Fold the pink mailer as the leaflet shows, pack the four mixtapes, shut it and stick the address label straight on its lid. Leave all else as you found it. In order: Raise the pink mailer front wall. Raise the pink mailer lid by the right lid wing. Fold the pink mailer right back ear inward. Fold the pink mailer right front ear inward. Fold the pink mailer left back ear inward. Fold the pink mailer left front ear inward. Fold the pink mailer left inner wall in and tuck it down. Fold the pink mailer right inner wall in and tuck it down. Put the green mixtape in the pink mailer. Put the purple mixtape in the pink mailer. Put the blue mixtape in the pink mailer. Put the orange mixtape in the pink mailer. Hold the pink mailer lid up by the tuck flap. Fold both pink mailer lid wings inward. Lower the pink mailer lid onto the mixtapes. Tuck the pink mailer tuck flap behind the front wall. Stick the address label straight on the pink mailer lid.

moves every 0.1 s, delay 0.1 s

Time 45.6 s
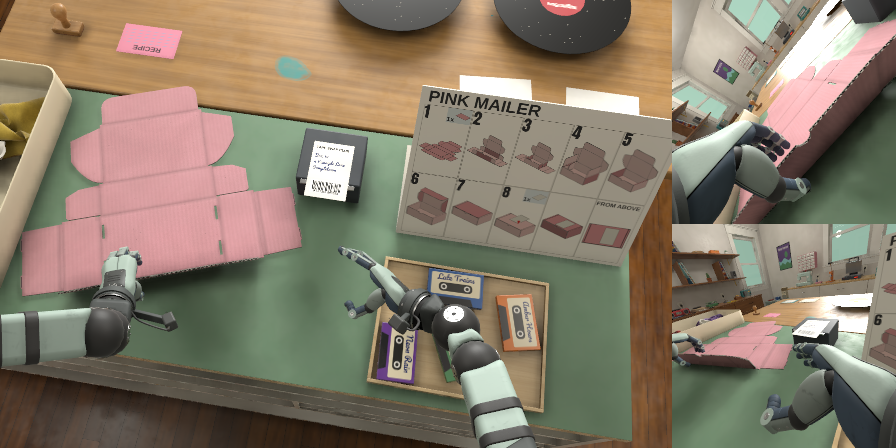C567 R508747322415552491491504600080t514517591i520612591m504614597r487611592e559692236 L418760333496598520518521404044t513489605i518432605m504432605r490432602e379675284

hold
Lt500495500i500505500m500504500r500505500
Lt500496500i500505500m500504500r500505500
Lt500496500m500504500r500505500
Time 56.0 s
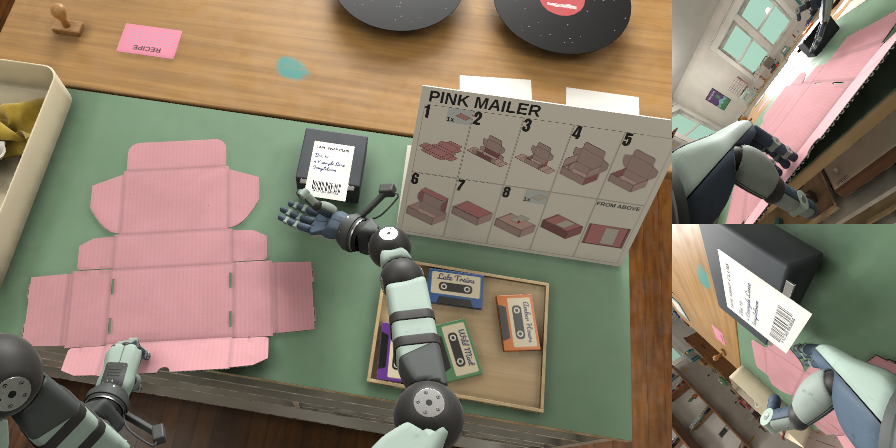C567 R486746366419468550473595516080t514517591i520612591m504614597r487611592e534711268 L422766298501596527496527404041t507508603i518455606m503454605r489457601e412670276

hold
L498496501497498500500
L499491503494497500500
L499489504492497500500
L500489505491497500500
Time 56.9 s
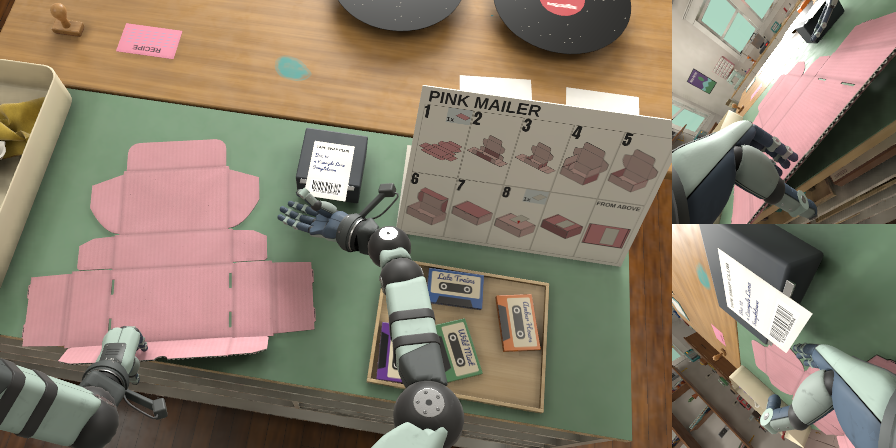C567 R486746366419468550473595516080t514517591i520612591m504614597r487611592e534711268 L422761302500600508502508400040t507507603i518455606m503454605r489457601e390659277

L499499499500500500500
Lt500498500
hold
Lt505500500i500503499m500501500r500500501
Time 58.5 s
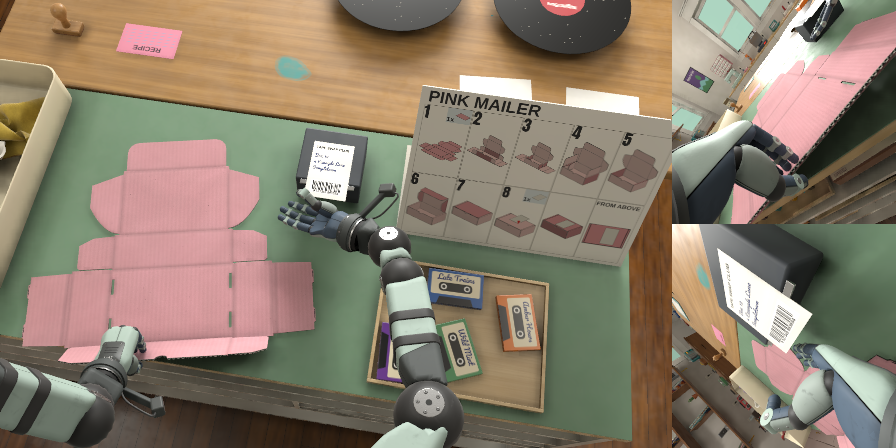C567 R486746366419468550473595516080t514517591i520612591m504614597r487611592e534711268 L422761301499600510502510400011t513481604i518458605m503458605r489458602e392660277

L499500498t500492500
Lt500497500m500499501
Lt501490497i499507497m500502499r500504500
Lt502480493i498514494m500506497
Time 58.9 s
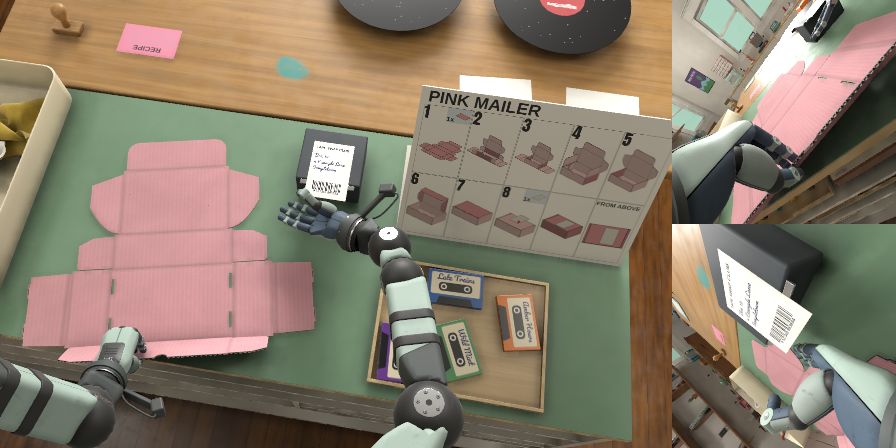C567 R486746366419468550473595516080t514517591i520612591m504614597r487611592e534711268 L422762301499599510502510401005t513475605i518457606m503457605r489458602e392660277

Lt503474488i498518491m501509495
L498497499t502476489r501505497
L498494498t502477490i498517491m501509495r502506497
L497490499499500500500
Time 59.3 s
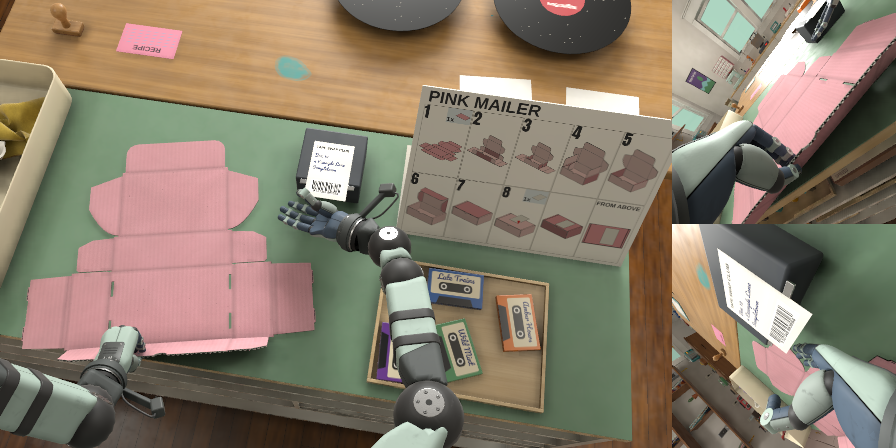C567 R486747366419468550473595516080t514517591i520612591m504614597r487611592e534711268 L422761301499599511502511401000t513470603i517460605m505460604r489461602e392659276

L498486501498500499500m499507496r501504498
L498484502
L497484502498500500500
L496484501e483492495
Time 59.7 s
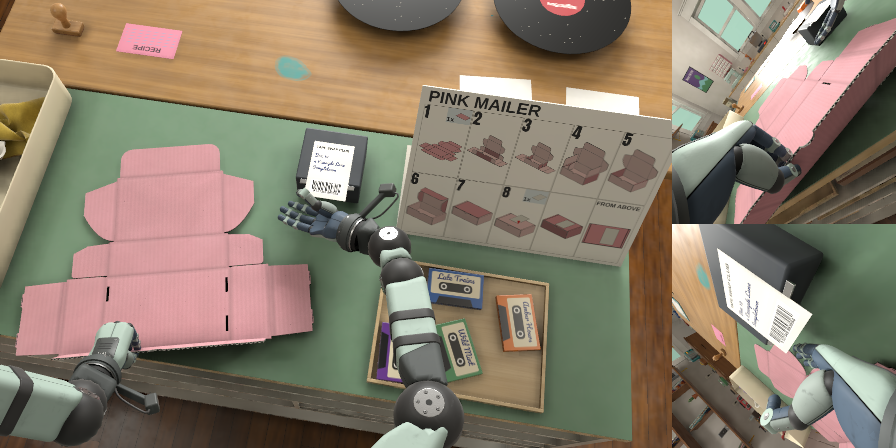C567 R486746366419468550473595516080t514517591i520612591m504614597r487611592e534711268 L421755302500600508501508400000t513470603i517461604m502461603r489462602e386654274

L497484501499499500500
L497484502498499500500
L498483502498500500500
L498484502
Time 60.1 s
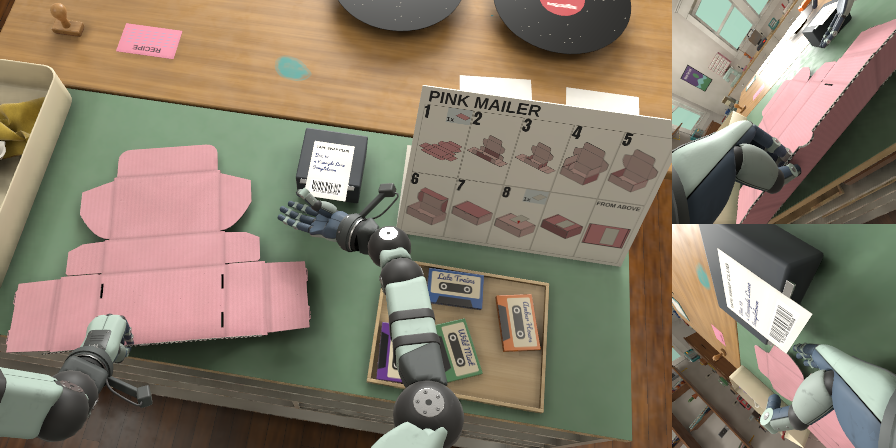C567 R486746366419468550473595516080t514517591i520612591m504614597r487611592e534711268 L420749303500600506502506400000t513470603i517461604m502461603r489462602e380650271

L498486501499500500500
L498488500
L498490500499500500500
hold
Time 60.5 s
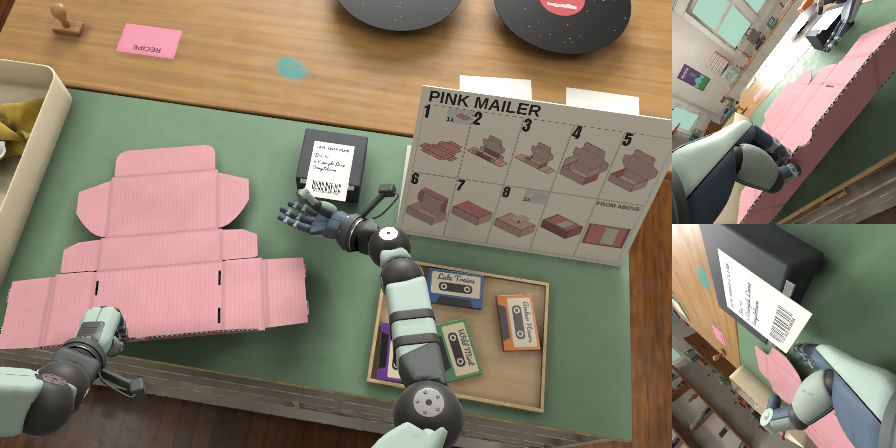C567 R486746366419468550473595516080t514517591i520612591m504614597r487611592e534711268 L420743304500600504501504400000t513470603i517461604m502461603r489462602e376647268

hold
hold
R495502497500499500500 L499497499
R490505496501497501500 L499495500
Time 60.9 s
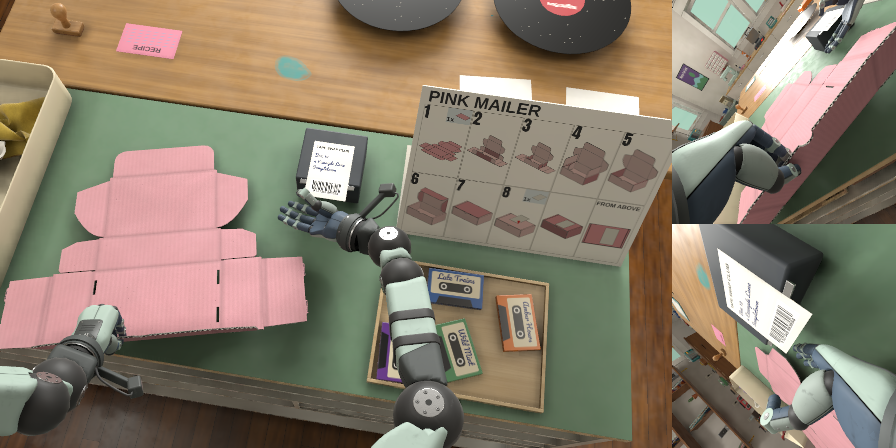C567 R486747366419468550473595516080t514517591i520612591m504614597r487611592e534711268 L419742304500600504501504400000t513470603i517461604m502461603r489462602e376647267

R486509495501496502500 L499493501
R484511495502495503500 L499493502
R483510497502495503500 L499494502
R483507499501495503500 L499496501t501478490m502505497
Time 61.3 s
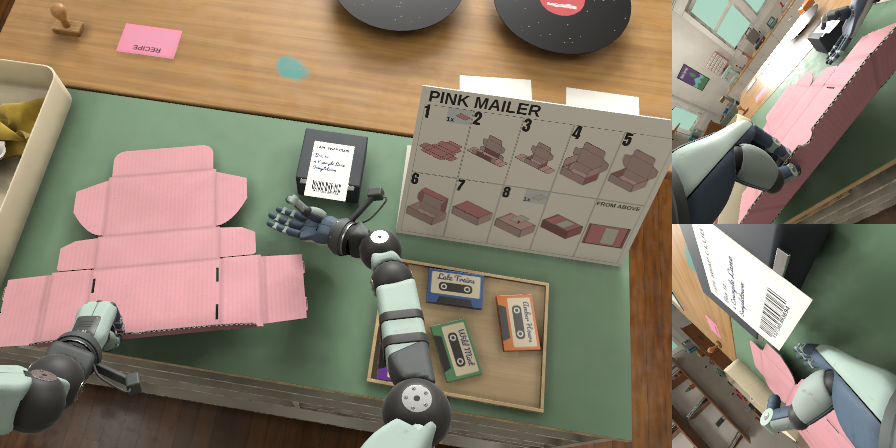C567 R480751365417464543468593516080t514517591i520612591m504614597r487611592e529716270 L419740305500600504501504400000t513470603i517461604m502461603r489462602e375646266

R484504501501496502500 L499497500
R484503502501498501500
R485502504501499501500
R485501504
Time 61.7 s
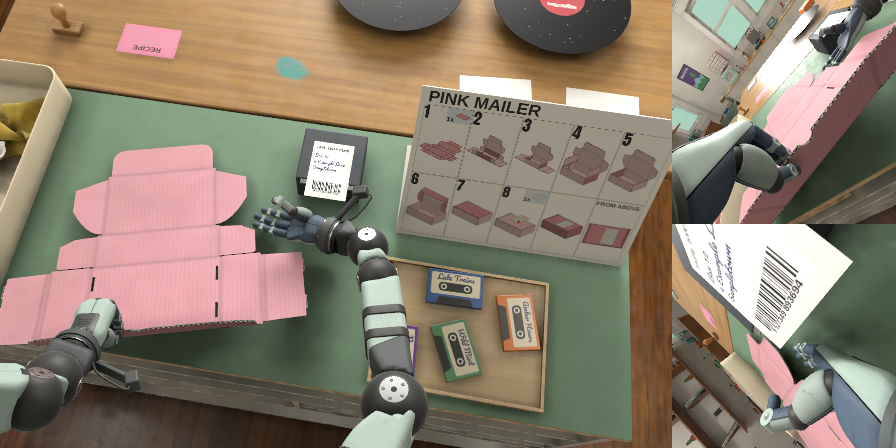C567 R473753366416461539465592516080t514517591i520612591m504614597r487611592e522719274 L419739305500600504501504400000t513470603i517461604m504461604r489462602e375645266

R486500504501500501500
R486499504
R486499504
R486498504
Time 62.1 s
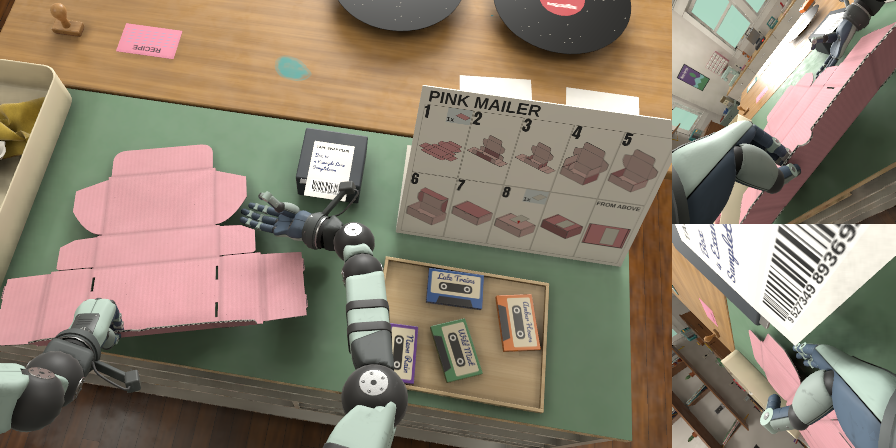C567 R467753369417460539464592516080t514517591i520612591m504614597r487611592e516720276 L419739305500600504501504400000t513470603i517461604m504461604r489462602e375645266

R486499503
R487500502
R490500502
R493499502
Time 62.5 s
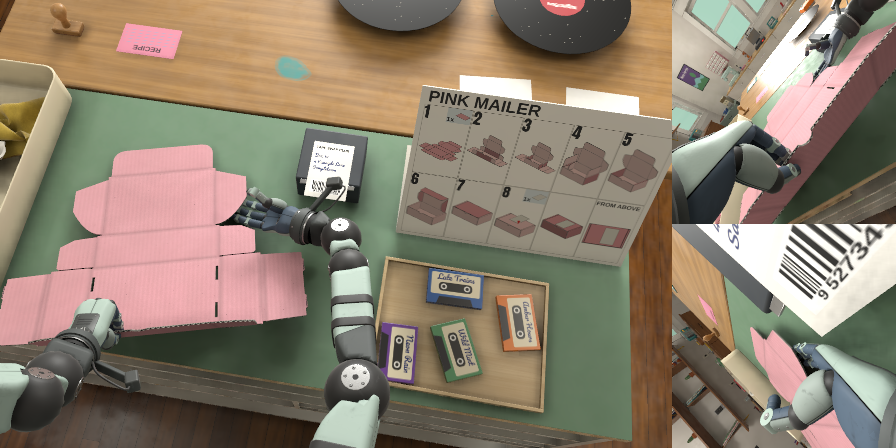C567 R462754371417460539464592516080t514517591i520612591m504614597r487611592e510721278 L419739305500600504501504400000t513470603i517461604m504461604r489462602e375645266

R496498500
hold
hold
hold
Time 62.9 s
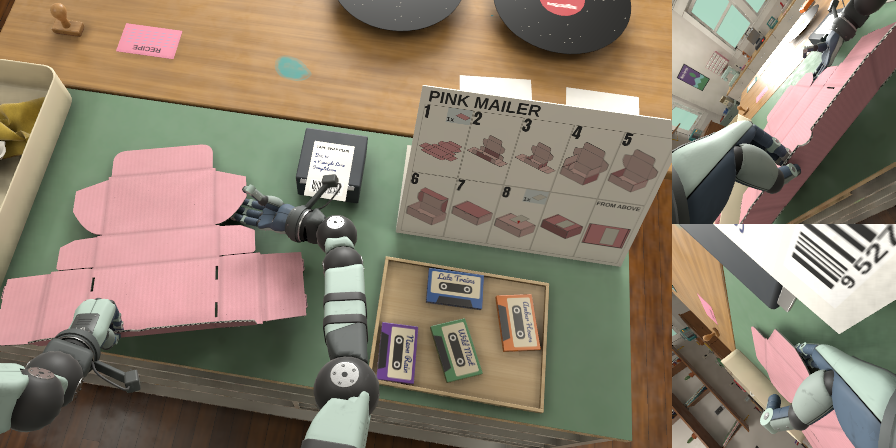C567 R462754372417460539464592516080t514517591i520612591m504614597r487611592e508721278 L419739305500600504501504400000t513470603i517461604m504461604r489462602e375645266

hold
hold
R500498497
R500498496 Lt501479491r502505498
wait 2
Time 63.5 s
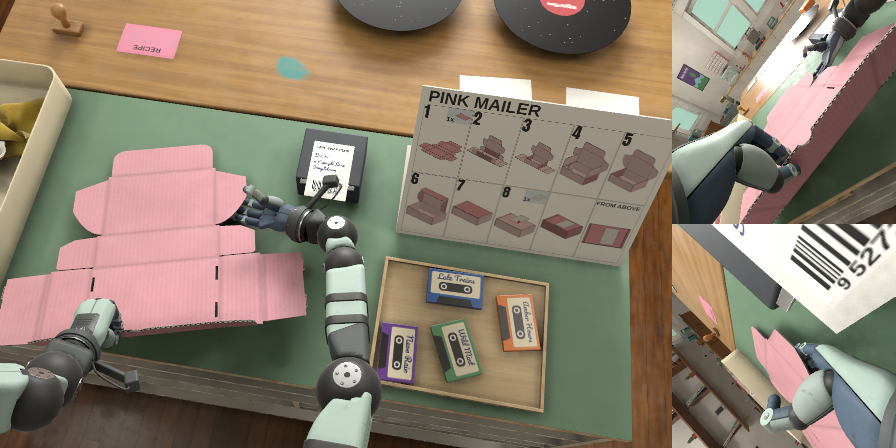C567 R462754371417460539464592516080t514517591i520612591m504614597r487611592e509721278 L419739305500600504501504400000t513470603i517461604m504461604r490462602e375645266

hold
L502503499500501500500
L505507499500502500500
R500499498 L506512500500504500500
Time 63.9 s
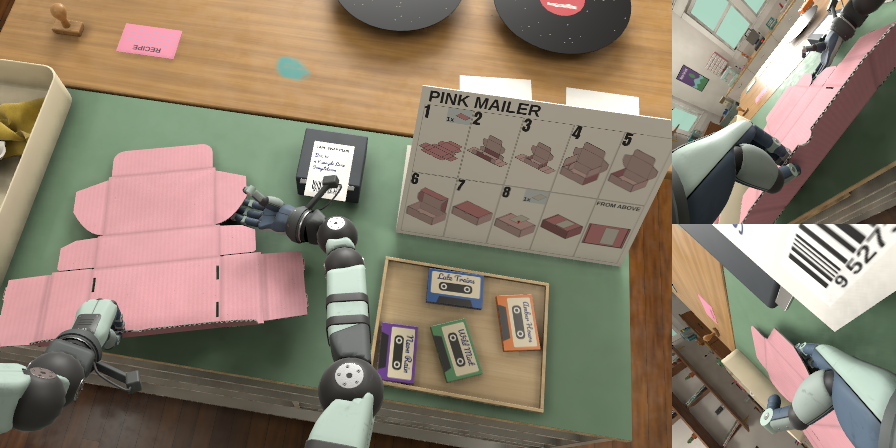C567 R462753371417460539464592516080t514517591i520612591m504614597r487611592e509721278 L420741305500600504500504400000t513470603i517460604m504461604r490463602e376646267

L506515500500505500500
L504516500
Ri501500500 L502516499500502499500
Ri501501499 L501517498
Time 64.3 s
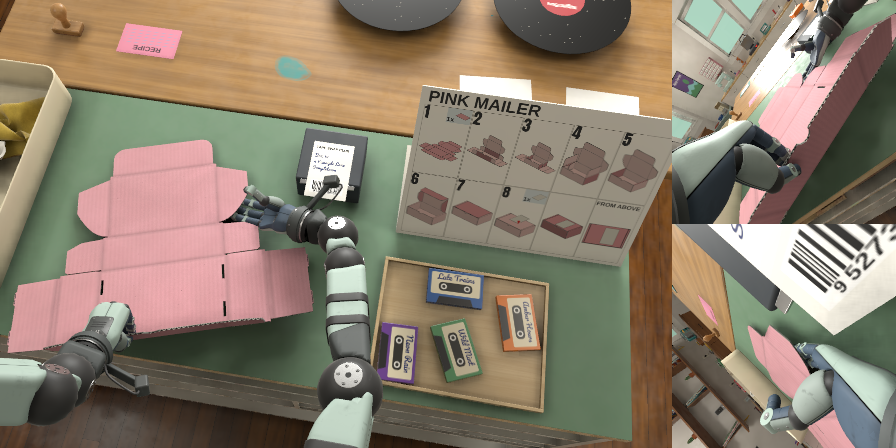C567 R462754371417460539464592516080t514517591i521612591m504614597r487611592e509721278 L422747306500600503495503400000t513470603i517460605m504461603r491464601e378651271

Ri501502498 L500518497
Ri501503497r500499500 L500519497
Ri500501498 L499518498
Ri500499501 L499515497e503514509
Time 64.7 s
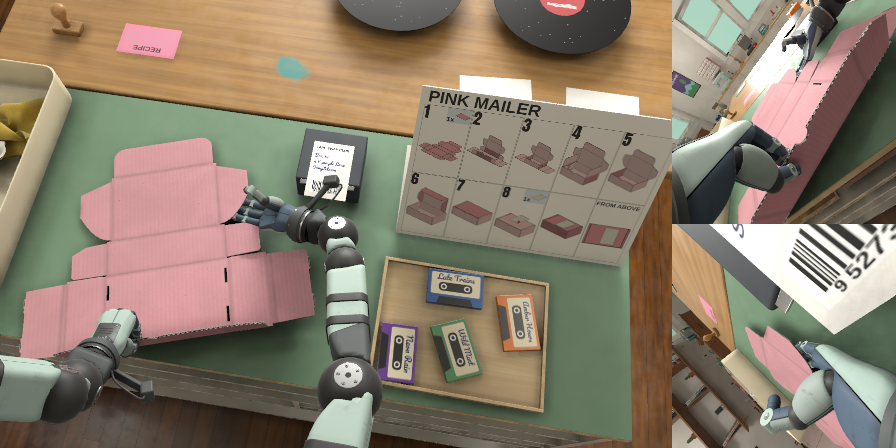C567 R462754371417460539464592517080t514517591i522614588m504614597r487610592e509721278 L422756305500600503495503400000t513470603i517460605m504462603r491464601e380656275

Ri499498502 L500511497e503512507
Ri499498502r499500501 L500506497t501478491i499516492m500504498r500502498e502507504
Le500503502
Ri500499501
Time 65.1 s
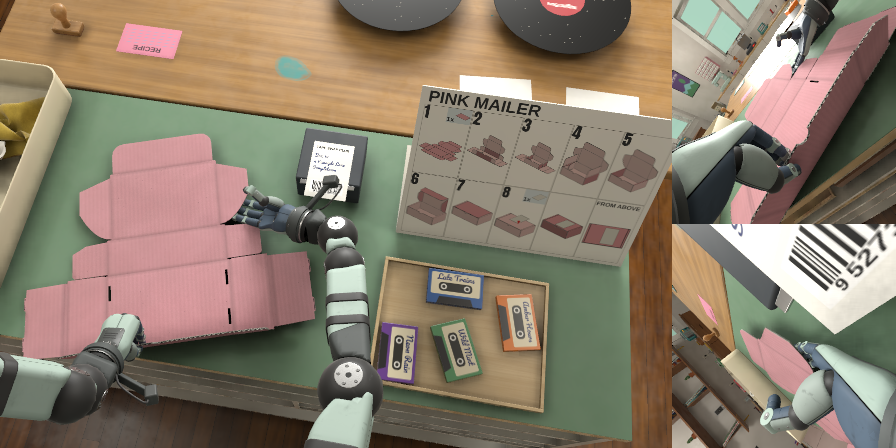C567 R462754371417460539464592516080t514517591i521612590m504614597r487611592e509721278 L422759304500600503495504400000t513470603i517460605m504461604r490464601e381658277

Rr499498502 Lr500501499
Lt501483494i499513494m500503498
Rr500497501 Lt500494498i500504498m500501499r500501500
Rr501500499 L499499498t500500499i500499500m500499500r500499500
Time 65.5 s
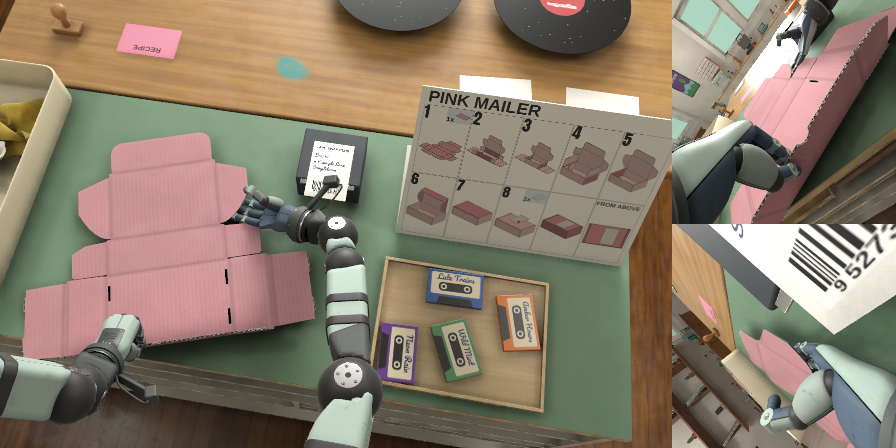C567 R462754371417460539464592516080t514517591i521612591m504614597r486610593e509721278 L422759304500600503495503400000t513471604i517460605m505461604r490464601e381658277

Rr501502497 Lt500500499
Lt499500500i500499500m500499500
Rr501502498 Lt499500500m500499500r500498500
Rr500500501 Lt500502500i500497500m500497500r500496500
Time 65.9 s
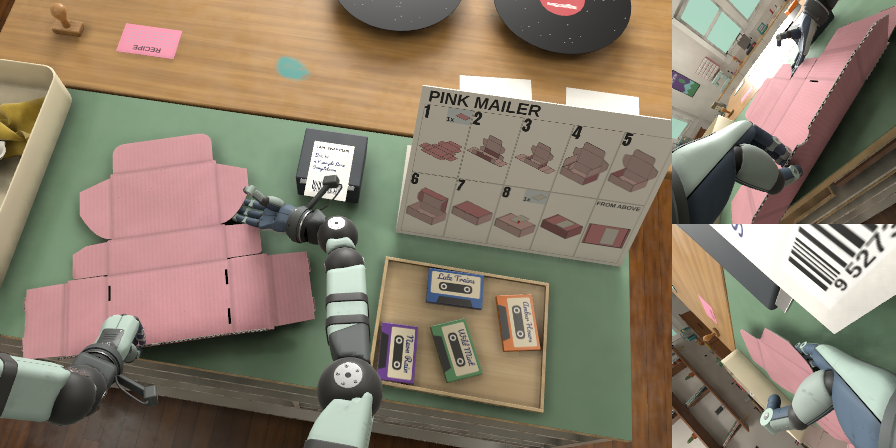C567 R462754371417460539464592516080t514517591i521612591m504614597r488611590e509721278 L422759304500600503495503400001t513473604i517458605m505460604r490463600e381658277

Lt500507500i500490501m500490501r500493500
Ri499499501 Lt500511500i500485500m500488501r499485502
Lt499512501i500485500m499487501r500483501
Rr500499501 Lt499511501i500487500m499486501r500482501
